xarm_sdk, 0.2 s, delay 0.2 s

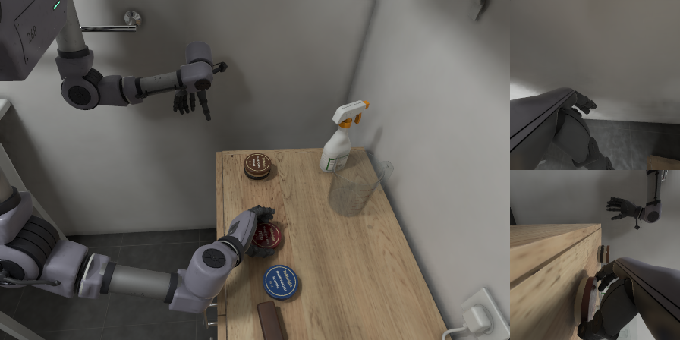R 480 -199 26, 78 18 -60, -14 98 11, 68, tips 15 7 124, 25 94 125, 5 85 125, -14 85 122, -36 85 109. L 306 280 38, 13 -25 -96, 57 -77 28, 96, tips 15 12 123, 26 -105 124, 5 -106 125, -16 -106 122, -40 -102 103. Camera 389 -617 712, 9 68 -73, 100 -9 4
right.set_servo_cartesian([479.7, -199.3, 25.7, 169.4, 52.4, 179.6])
right.set_gripper_position(599)
right.move_thumb(15.0, 6.7, 124.5)
right.move_index(24.8, 93.7, 125.4)
right.move_middle(5.0, 85.1, 125.1)
right.move_ring(-14.1, 84.5, 121.9)
right.move_little(-36.0, 84.7, 109.1)
left.set_servo_cartesian([305.7, 279.6, 38.3, 163.6, 2.2, 35.5])
left.set_gripper_position(850)
left.move_thumb(15.0, 12.0, 123.1)
left.move_index(25.9, -105.4, 124.4)
left.move_middle(5.0, -106.2, 125.3)
left.move_ring(-16.1, -106.3, 121.7)
left.move_little(-39.7, -102.0, 103.2)

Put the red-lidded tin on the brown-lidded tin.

right.set_servo_cartesian([479.8, -171.7, 68.0, 169.7, 52.4, 181.7])
right.set_gripper_position(449)
right.move_thumb(16.0, 20.7, 124.5)
right.move_index(23.8, 81.0, 125.4)
right.move_middle(5.0, 82.1, 125.1)
right.move_ring(-14.1, 82.5, 121.9)
right.move_little(-36.0, 82.7, 109.1)
left.set_servo_cartesian([305.8, 279.5, 38.3, 163.6, 2.2, 35.5])
